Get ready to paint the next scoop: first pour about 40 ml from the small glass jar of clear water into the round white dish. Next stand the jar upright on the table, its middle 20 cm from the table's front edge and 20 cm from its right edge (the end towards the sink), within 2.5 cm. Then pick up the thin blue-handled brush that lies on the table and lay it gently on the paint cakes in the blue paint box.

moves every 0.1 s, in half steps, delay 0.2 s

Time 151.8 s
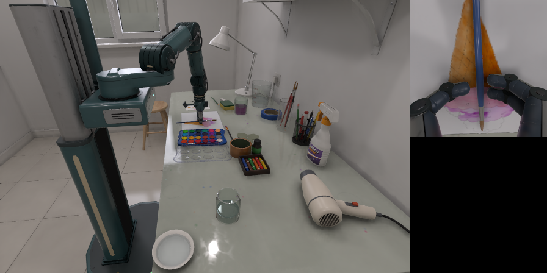C530 R492627514500600500492500600017t500483608i510515609m490515609e482517493

Rt500503500i500495500m500495500
Rt500503500i500495500m500495500
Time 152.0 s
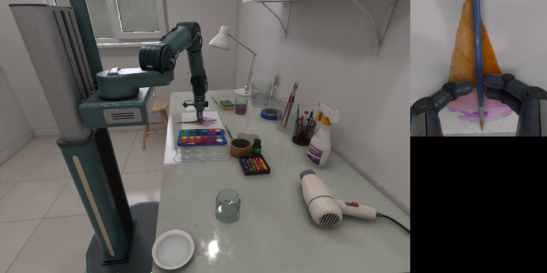C530 R492627514500600500492500600012t500486608i510513609m490513609e482517493

Rt500504500i500495500m500495500
Rt500499500i500499500m500499500
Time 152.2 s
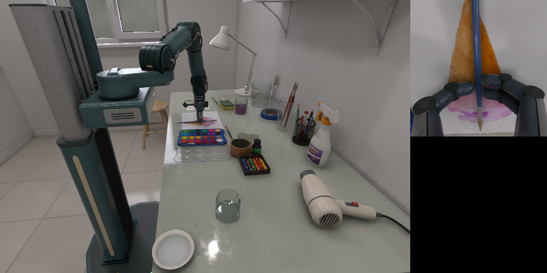C530 R492627514500600500492500600007t500488608i510510609m490510609e482517493

Rt500501498i500499499m500499499
Rt500503497i500498498m500498498
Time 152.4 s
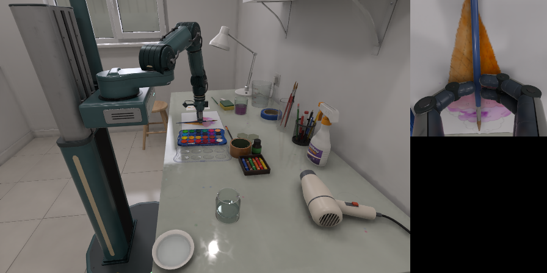C530 R492627514500600500492500600004t500489609i510508610m490508610e482517493

hold
Ri500497499m500497499
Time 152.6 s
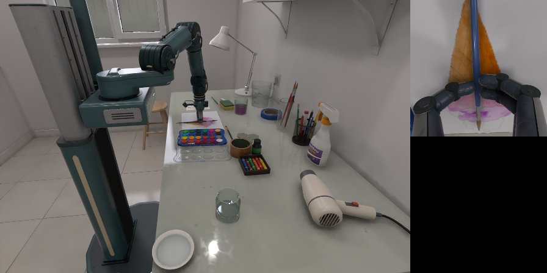C530 R492627514500600500492500600005t500488609i510507609m490507609e482517493

Rt500504498
Rt500505498
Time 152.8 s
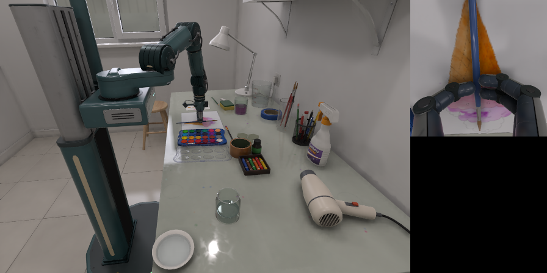C530 R492627514500600500492500600004t500489608i510507609m490507609e482517493

Ri500496498m500496498
R498492498
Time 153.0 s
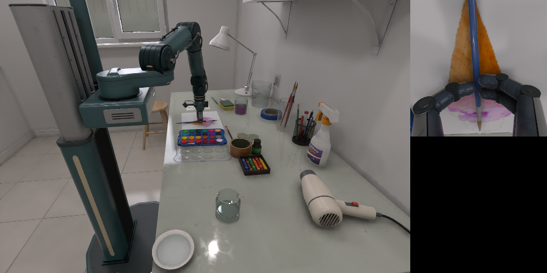C530 R492627514500600500492500600004t500489608i510507609m490507609e482517493

R498484498t500506497m500495498
R501472494
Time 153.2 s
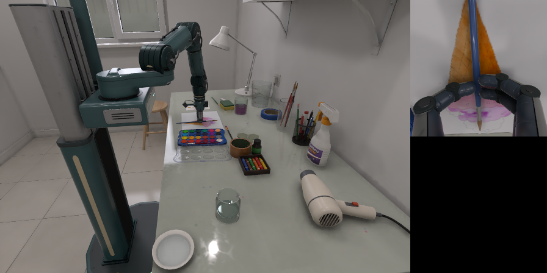C530 R492627514500600500492500600004t500489608i510507609m490507609e482517493

R502460488
R503450468
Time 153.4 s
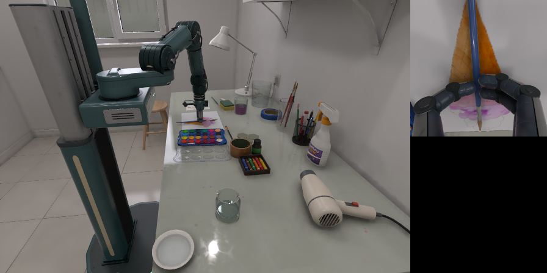C530 R492625514500600500492500600004t500489608i510507609m490507609e482516492

R507446444
R512460413500496500500
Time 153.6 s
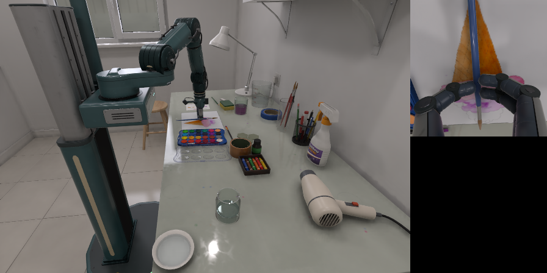C530 R492621513500600500492500600003t500489609i510507609m490507610e482512491

R514482391500494500500
R515494383498494500500
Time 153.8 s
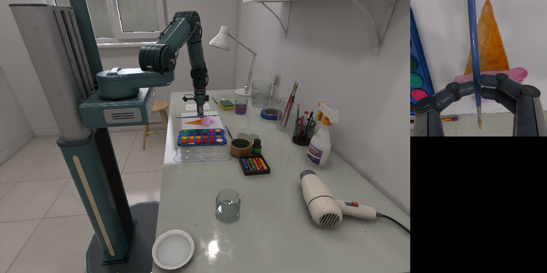C530 R493616508500600500492500600003t500489609i510507609m490507610e482506486

R515500387498494502500
R511514398
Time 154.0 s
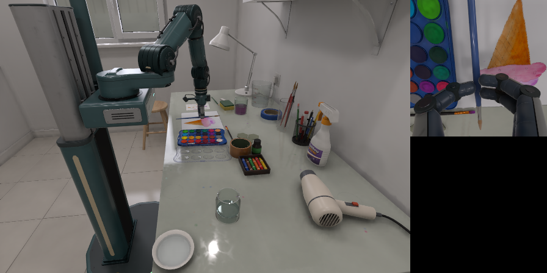C530 R495613496501600500490500599003t500489609i510507609m490507610e485502479

R510530415500498500500
R507538446
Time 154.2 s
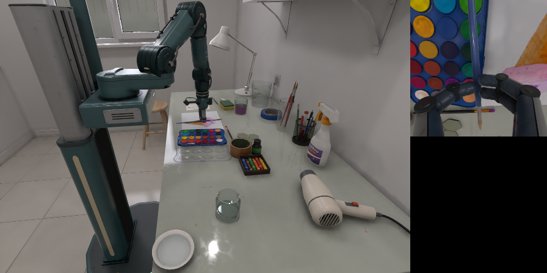C530 R497613484500600500487500599003t500489609i510507609m490507610e488501472

R502536474
R502528490
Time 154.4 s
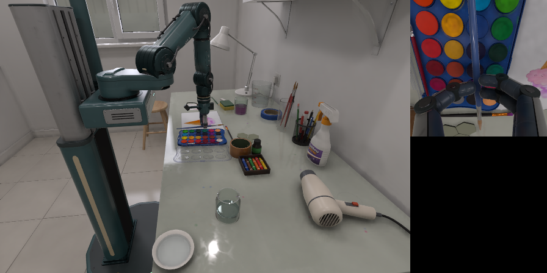C530 R497615477500600500487500599003t500489609i510507609m490507610e492503468

R501518494
R500512498
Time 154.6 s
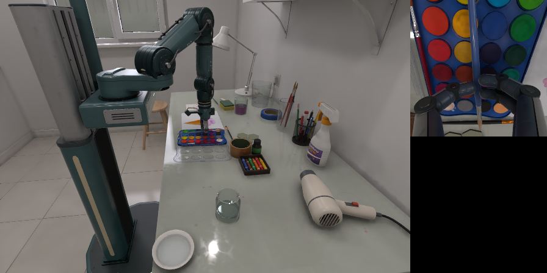C530 R498621472500600500486500599003t500489609i510507609m490507610e494507467

R500508500
Re482510477
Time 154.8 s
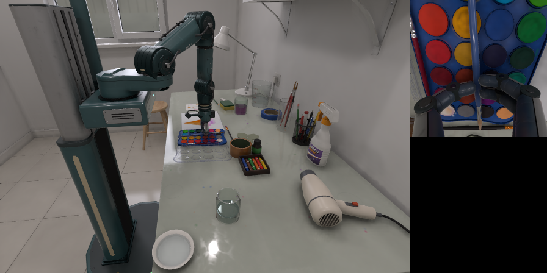C530 R498623471500600500486500599003t500489609i510507609m490507610e495509467

Ri500495498m500494497e480506474
Re480506474
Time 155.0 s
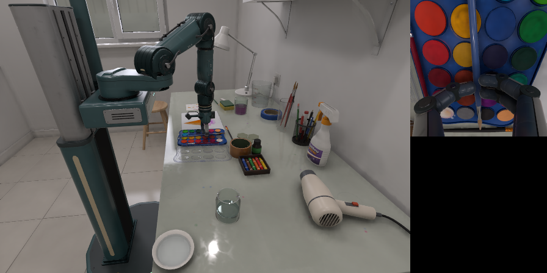C530 R499624472500600500487500599003t500490608i510507609m490507610e495510468

Re480506474
hold
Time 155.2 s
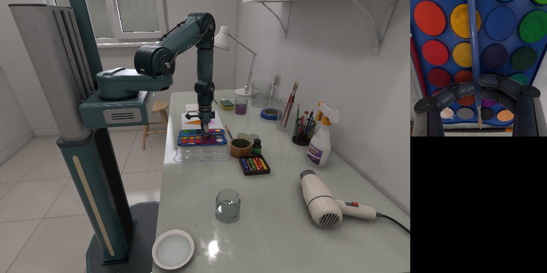C530 R499624472500600500487500599003t500490608i510507609m490507610e495510468

hold
Rt500504498i500497498m500496497
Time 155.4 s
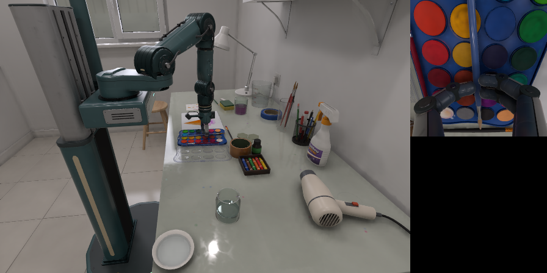C530 R499624472500600500487500599003t500489608i510507609m490507610e495510468

Rt500501499i500499499m500498499
Rt500499500i500501500m500501500
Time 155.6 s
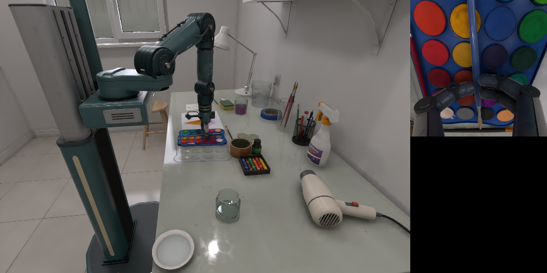C530 R499624472500600500487500599003t500489608i510507609m490507610e495510468

Rt500498500i500502500m500502500
Rt500496500i500504500m500504500
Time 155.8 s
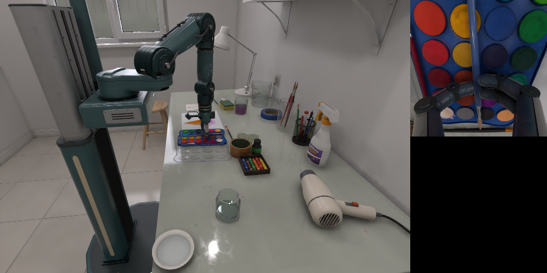C530 R499624472500600500487500599003t500489608i510507609m490507609e495510468

Rt500495500i500505500m500505500
Rt500488501i500513500m500513500
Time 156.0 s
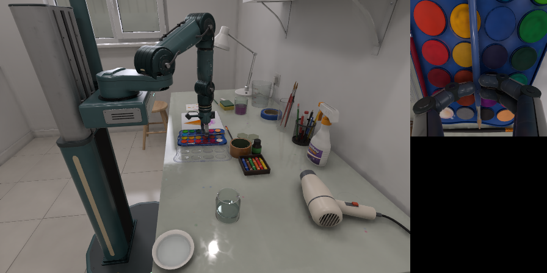C530 R499624472500600500487500599005t500488608i510508609m490508609e495510468

Rt500491501
hold
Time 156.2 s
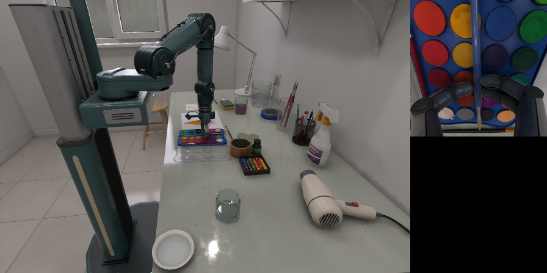C530 R499624472500600500487500599010t500486608i510510609m490510609e495510468

Rt500499500
Rt500500499
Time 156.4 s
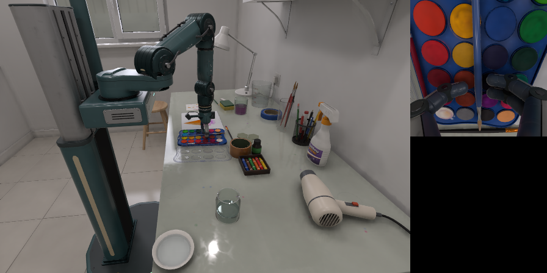C530 R499624472500600500487500599025t500479609i510518609m490518610e495510468

hold
R498496500
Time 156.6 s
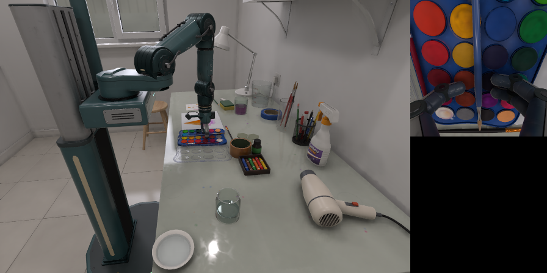C530 R499624472500600500487500599030t500477609i510521609m490521610e495510468

R498486500
R500470500
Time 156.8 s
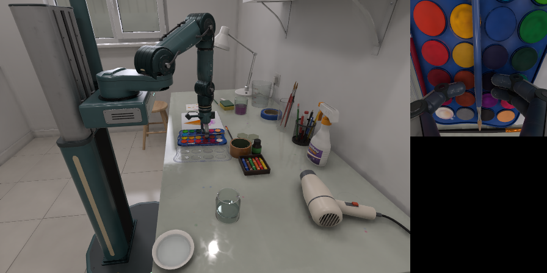C530 R499624472500600500487500599030t500477608i510521609m490522610e495510468

R500442498
R499422496
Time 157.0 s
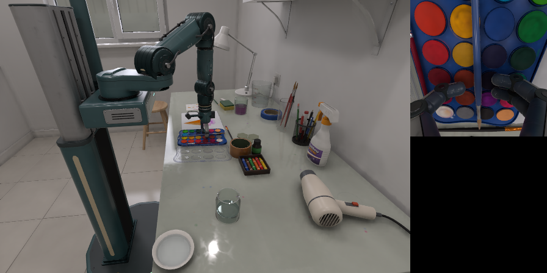C530 R499623472500600500487500599030t500477608i510522609m490522610e495509467

R498436498
R498462498
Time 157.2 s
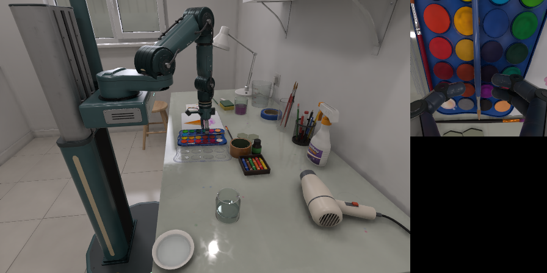C530 R499617472500600500487500599030t500477608i510522609m490522610e493504465

R500474498
R500476498
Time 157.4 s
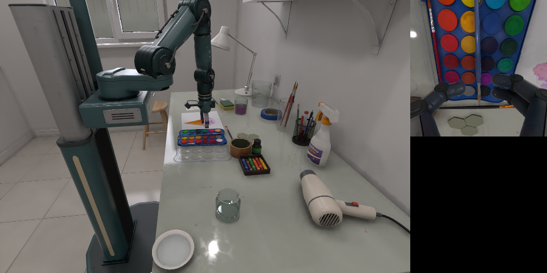C530 R499611472500600500487500599030t500477608i510522609m490522610e490497462

R502478498
R501478496
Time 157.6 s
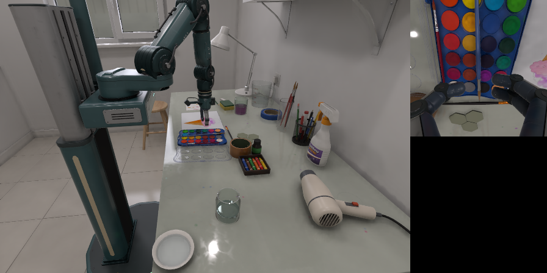C530 R499607472500600500486500599030t500477608i510522609m490522610e489495461

R496476497e505474521
R496476497e512466563
